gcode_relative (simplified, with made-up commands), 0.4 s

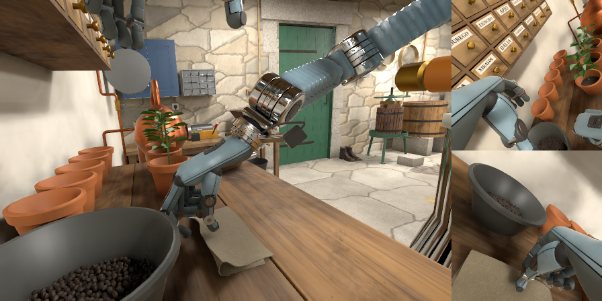R 518 293 25, -8 -5 -100, 83 55 -9, 8, tips 17 66 126, 16 111 127, 7 70 81, -9 63 71, -21 60 63. L 476 363 307, 0 0 -100, -100 0 0, 108, tips 16 -23 126, 25 -155 127, 6 -155 127, -11 -156 122, -28 -156 103. Camera 322 582 228, 42 -88 -22, -91 -42 -5

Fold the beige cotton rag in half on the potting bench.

T1 G91 G1 X4.2 Y4.0 Z1.3 A2.2 B-3.1 C-1.1 S6.1
